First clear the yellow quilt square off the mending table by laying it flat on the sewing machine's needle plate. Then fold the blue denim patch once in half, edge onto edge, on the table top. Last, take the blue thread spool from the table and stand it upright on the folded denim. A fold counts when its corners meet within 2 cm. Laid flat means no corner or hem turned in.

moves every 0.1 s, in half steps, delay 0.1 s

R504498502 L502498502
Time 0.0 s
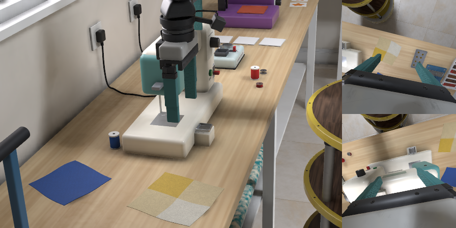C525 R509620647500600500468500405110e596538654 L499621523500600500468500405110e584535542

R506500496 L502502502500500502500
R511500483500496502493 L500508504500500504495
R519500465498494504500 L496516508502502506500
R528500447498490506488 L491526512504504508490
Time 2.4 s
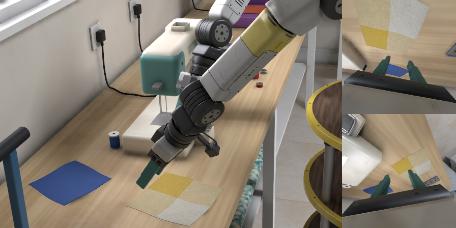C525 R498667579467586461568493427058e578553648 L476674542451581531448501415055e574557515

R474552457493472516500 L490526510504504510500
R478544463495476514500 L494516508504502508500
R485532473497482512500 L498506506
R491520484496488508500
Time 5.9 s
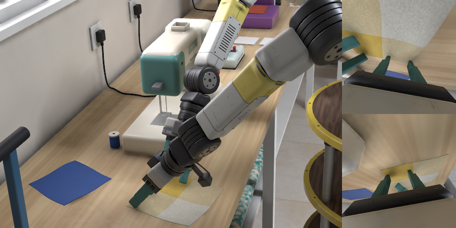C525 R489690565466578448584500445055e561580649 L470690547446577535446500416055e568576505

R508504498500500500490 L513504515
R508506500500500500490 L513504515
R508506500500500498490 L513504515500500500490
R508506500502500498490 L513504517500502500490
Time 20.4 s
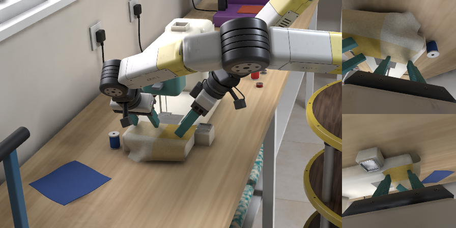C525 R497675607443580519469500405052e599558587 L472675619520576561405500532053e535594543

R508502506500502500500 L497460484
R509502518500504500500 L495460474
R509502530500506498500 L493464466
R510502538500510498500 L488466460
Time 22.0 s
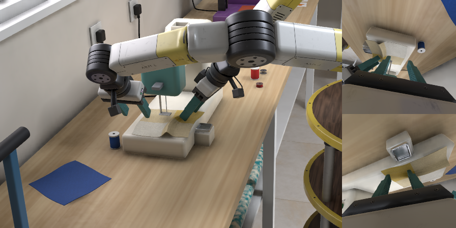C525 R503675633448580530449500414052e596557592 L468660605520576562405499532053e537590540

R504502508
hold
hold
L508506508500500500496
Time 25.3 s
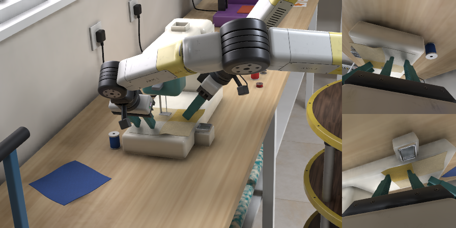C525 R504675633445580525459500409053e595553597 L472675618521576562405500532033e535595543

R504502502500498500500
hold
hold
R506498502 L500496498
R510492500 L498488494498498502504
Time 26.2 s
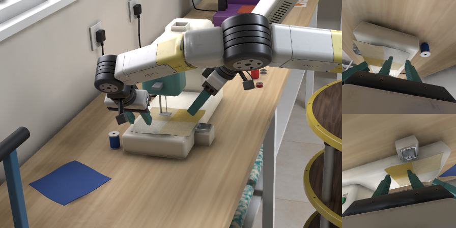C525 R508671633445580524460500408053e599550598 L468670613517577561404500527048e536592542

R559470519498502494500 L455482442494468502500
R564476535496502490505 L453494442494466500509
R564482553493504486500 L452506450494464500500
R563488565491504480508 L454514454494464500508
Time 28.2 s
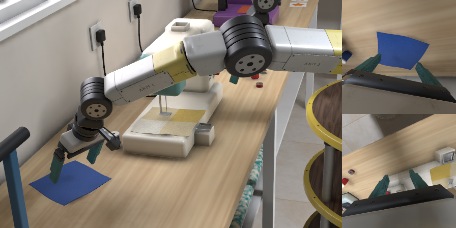C525 R542661663473595514455500411064e615527642 L426681569463587534432500427110e535595543

L508508500
L510520498
L512532493
L512536493
L510528496
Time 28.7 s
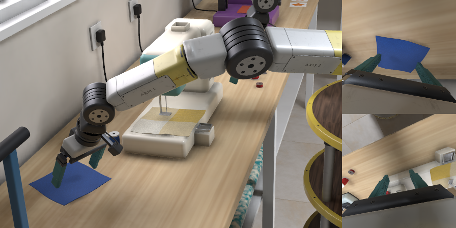C525 R542661663473595514455500411064e615527642 L427686568463587534432499427110e535596542

L506512500
R504500502 L504502502
hold
hold
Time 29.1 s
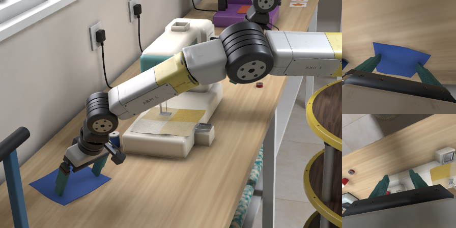C525 R543662663473595514455500411064e615527642 L428690567463587534432499427110e535598541

hold
L502498500
L502502500
L504504502
L504506502
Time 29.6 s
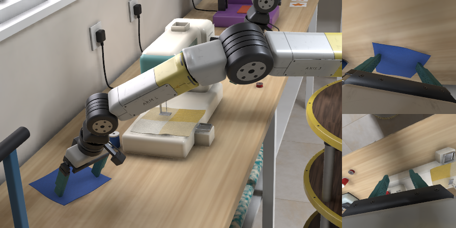C525 R543662663473595514455500411064e615527642 L428690567463587534432499427110e535598541

L504506502500500500490
L506506500500500500490
L506508500500500500490
L508508498
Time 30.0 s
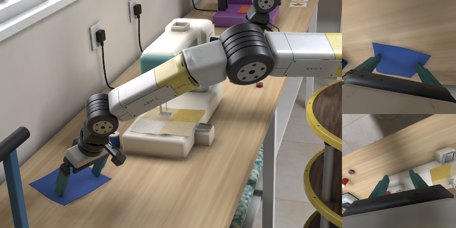C525 R543662663473595514455500411064e615527642 L428690567463586534432500427110e535598540

L510506498
L508506498498500500490
L508506496498500498490
L508508496498500498490
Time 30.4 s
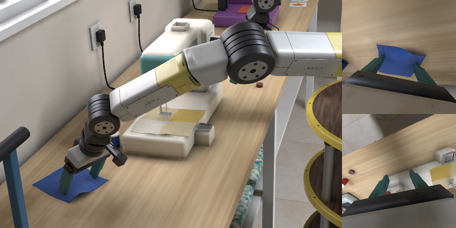C525 R543662663473595514455500411064e615527642 L429690567463586534432500427090e536597540

L508506496500500500490
L510506498500500500490
L510506496498500500490
L510506498498502498490
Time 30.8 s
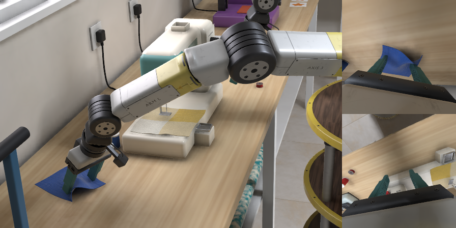C525 R543662663473595514455500411064e615527642 L429690566463586534432500427070e536597539

L508508498500502498490
L506506498500500500490
L506506498498500500490
L506508502498500498490
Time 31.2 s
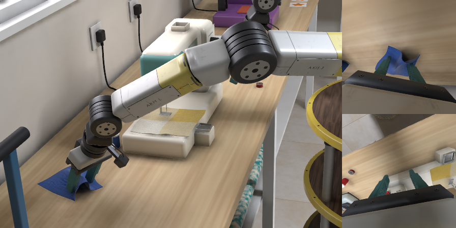C525 R543662663473595514455500411064e615527642 L430690565463586535432500427051e536597538

L506508502500500498490
L504506500500500500490
L504506500498500500490
L506508502498500498490
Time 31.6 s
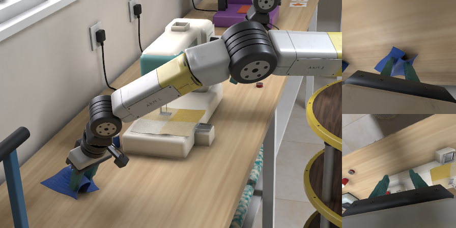C525 R543662663473595514455500411064e615527642 L430690565463586534432499427032e536597538

L506506502500500498490
L504506502500500500490
L504506502500500500490
L506508502500500498492
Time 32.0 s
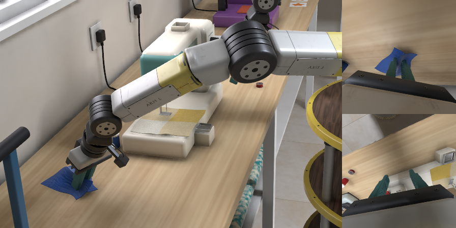C525 R543662663473595514455500411064e615527642 L430690565463586534432499427015e536596538

L504506502500500498493
L506506504500500500495
hold
hold
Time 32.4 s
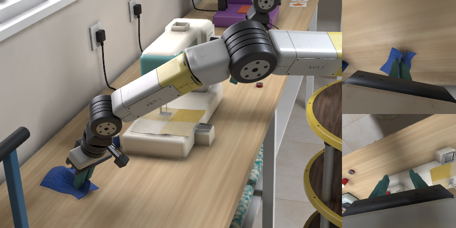C525 R543662663473595514455500411064e615527642 L430690565462586534432499427006e536596538

hold
hold
hold
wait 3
L504488502498500500500
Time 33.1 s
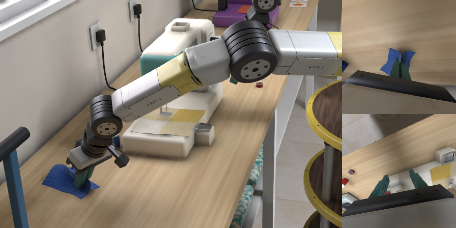C525 R543662663473595514455500411064e615527642 L430690565462586534432499427003e536596538

L504476502494502502500
L504458500490502506500
L506448498485502513500
L508456492481502519500
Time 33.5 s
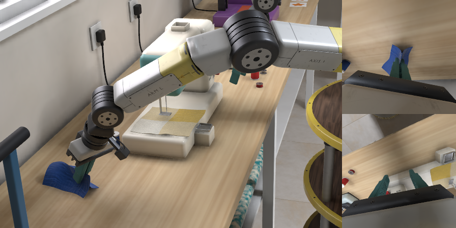C525 R543662663473595514455500411064e615527642 L430684565460587530431493428003e538591539

L509470488477502521500
L511482485475502523500
L511488485473502525500
L511490485473502527500
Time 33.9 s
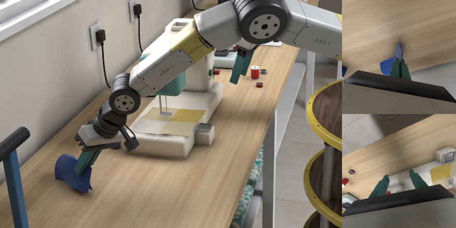C525 R543662663473595514455500411064e615527642 L432679562446583516433469432003e542576542

L511488483473502527500
L511488483475502525500
L511488485475502525500
L511486485475502525500
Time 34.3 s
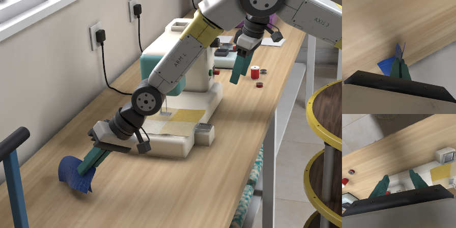C525 R543662663473595514455500411064e615527642 L434677559431572502440444442003e544566556

L511486485475500523500
L509490488481500519500
L506492492489500513500
R502498500 L504496496494500506500
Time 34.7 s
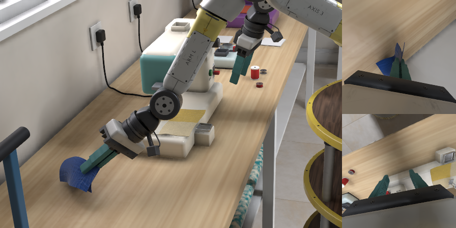C525 R543662663473595514455500411064e615527642 L436675556420560493450428453003e544565574

L502498500
hold
hold
hold
L500478496496500504500
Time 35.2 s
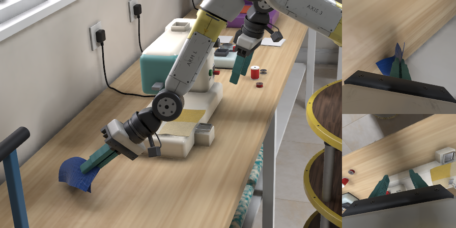C525 R543662663473595514455500411064e615527642 L436675556419559492451426454003e543565576

L493458488492500508500
L487440481489500513500
L483434475485500519500
L477454469479498523500
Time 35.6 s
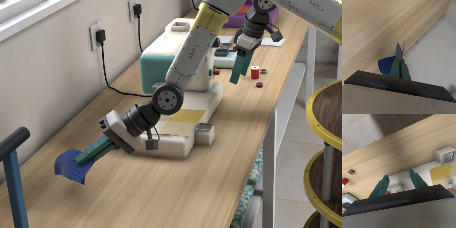C525 R543662663473595514455500411064e615527642 L433665552415552488456420459003e545563578

L469482467477498525500
L467500467475500527500
L473508471477500525500
L489512486485500517500
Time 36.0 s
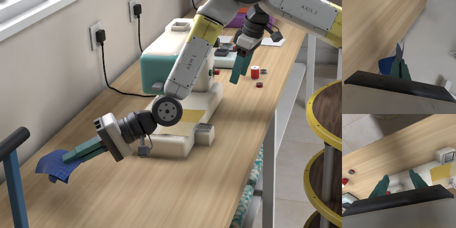C525 R542662663473595514455500411064e615527642 L426662545408533481472408474003e541571585

L506516504492500508500
L517518513
L523522519
L527522523502500498500
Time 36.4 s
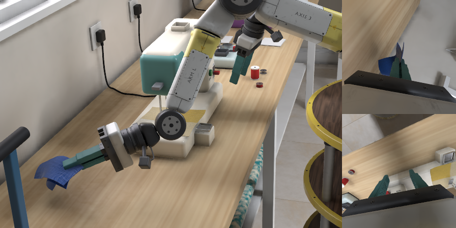C525 R543662663473595514455500411064e615527642 L427667546406527479477405479003e538579590

L529518529
L531516529504500496500
L531518529504500496500e506492510
L531516529504500496500
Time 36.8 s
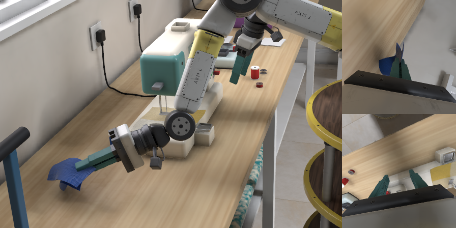C525 R543662663473595514455500411064e615527642 L433671552407530480475406477003e539579594

L533518527506500496500
L537520522510500492500
L539522516513500485500
L539524514515500483500
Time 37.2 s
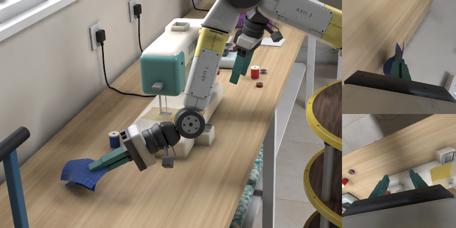C525 R543662663473595514455500411064e615527642 L441676557409536482470409471003e541576595

L541526512515500483500
L540526510517500483500
L540526510517500481500
L542524508517500481500
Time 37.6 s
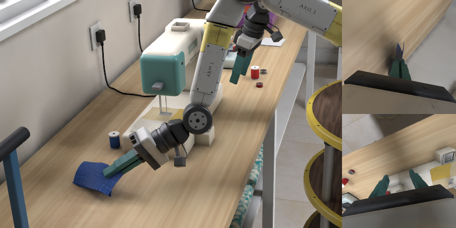C525 R543662663473595514455500411064e615527642 L449682560414549487459418460003e542570590

L540524506515500483500
L532520505511500487500
L522514505510502492500
L514506501
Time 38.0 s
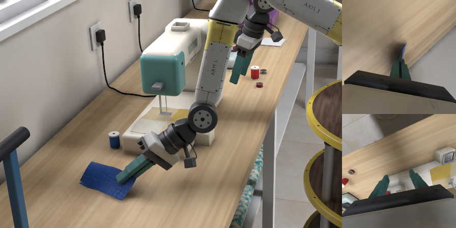C525 R543662663473595514455500411064e615527642 L457687561420560492450427452003e544566584

L506500502502500498500
hold
hold
hold
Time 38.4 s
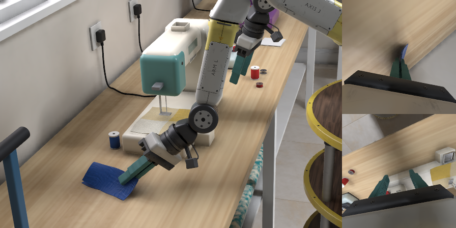C525 R543662663473595514455500411064e615527642 L458688561421561494449429451003e544566582

hold
L502498498
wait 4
L502498500500500500513
hold
hold
hold
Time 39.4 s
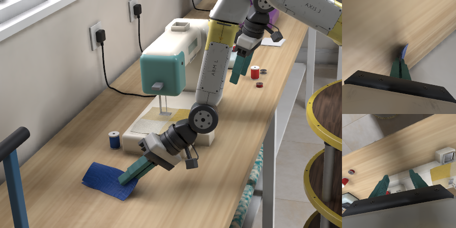C525 R543662663473595514455500411064e615527642 L458688561421561494449429451003e544566581

hold
hold
hold
hold
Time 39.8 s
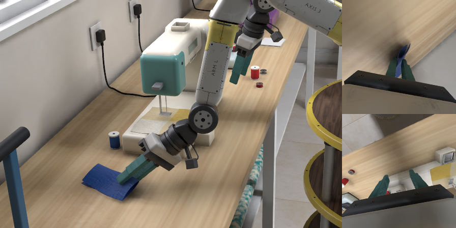C525 R543662663473595514455500411064e615527642 L458688561421561494449429451016e544566581

hold
hold
hold
hold
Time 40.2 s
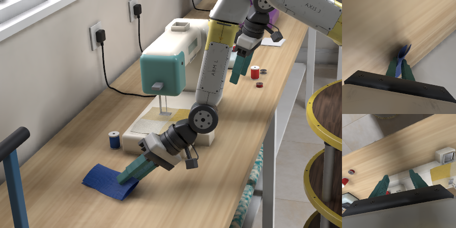C525 R543662663473595514455500411064e615527642 L458688561421561494449429451016e544566581

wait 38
L502498500500500500505
L500496498
L502492498500500500512
L512488497
L526486499
L540486500
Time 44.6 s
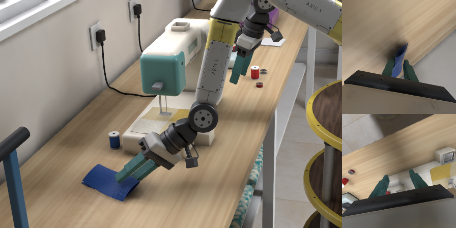C525 R543662663473595514455500411064e615527642 L458687560421561494449429451028e545564581

L546478500
L542464502
L528458509502500496500
L509458516503498488500
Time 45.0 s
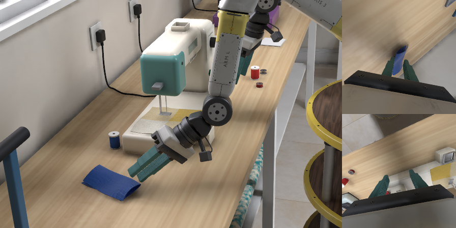C525 R543662663473595514455500411064e615527642 L467682560421561494449429451028e549558581

L489468524505496480503
L469482533507494472500
L461490534509492468505
L459490534509492466500
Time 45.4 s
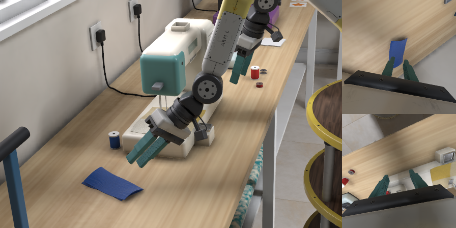C525 R543662663473595514455500411064e615527642 L465675566431572494441439447031e556550580

L461490534509492466503
L464490536509492466500
L464490536509494468500
L464490536509494468500
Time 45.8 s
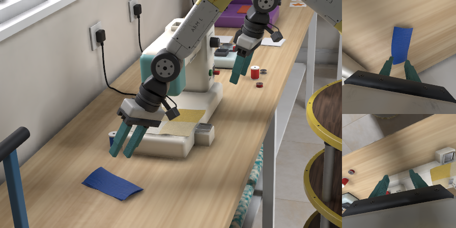C525 R543662663473595514455500411064e615527642 L455673573452588496431460440036e553553576

L466490540509492468505
L470492549509494470500
L479498565509496474503
L490506583507496480500
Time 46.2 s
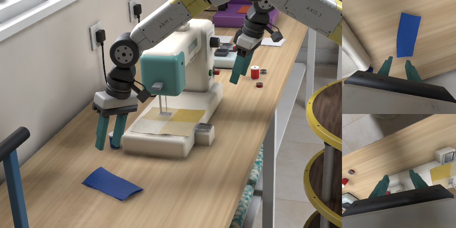C525 R542662663473595514455500411064e615527642 L447672582475597500427481434041e543566576

L498510596505496482504
L500510602503496484500
L500510590503496488500
L501508570504498490500
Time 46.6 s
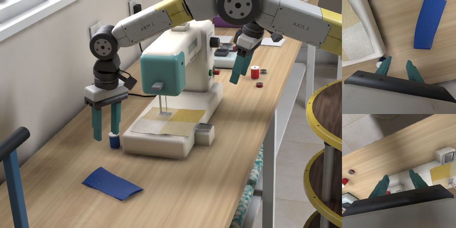C525 R543662663473595514455500411064e615527642 L445674602490599504428495431048e536582585

L502504540
L503500516500500498500
hold
L504500500
